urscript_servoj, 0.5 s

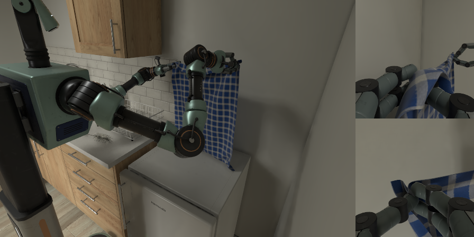R joints 40 54 115 24 -77 -151, 623 -488 562, 93 -33 -19, -19 3 -98, 0, tips 0 -4 145, 12 4 148, -12 5 148. L joints 57 -18 55 88 -59 15, 703 -138 520, 26 -91 31, -96 -28 -2, 0, tips 0 2 145, 12 -5 148, -12 -5 147. Torso joints 792. Camera -232 -759 683, 76 50 -41, 56 -83 2
servoj([0.7033, 0.9390, 2.0124, 0.4269, -1.3389, -2.6357]) # right
rq_move(255) # right
set_thumb([0.000, -0.004, 0.145]) # right
set_index([0.012, 0.004, 0.148]) # right
set_middle([-0.012, 0.005, 0.148]) # right
servoj([0.9982, -0.3097, 0.9614, 1.5336, -1.0287, 0.2673]) # left
rq_move(255) # left
set_thumb([0.000, 0.002, 0.145]) # left
set_index([0.012, -0.005, 0.148]) # left
set_middle([-0.012, -0.005, 0.147]) # left
set_torso([0.792])

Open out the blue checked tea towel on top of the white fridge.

servoj([0.6892, 0.9612, 2.0715, 0.4536, -1.4698, -2.6033]) # right
set_thumb([0.000, 0.017, 0.132]) # right
set_index([0.012, -0.017, 0.137]) # right
set_middle([-0.012, -0.015, 0.137]) # right
servoj([0.9679, -0.2942, 0.9898, 1.5321, -1.1107, 0.2824]) # left
set_thumb([0.000, -0.021, 0.131]) # left
set_index([0.012, 0.015, 0.136]) # left
set_middle([-0.012, 0.014, 0.137]) # left
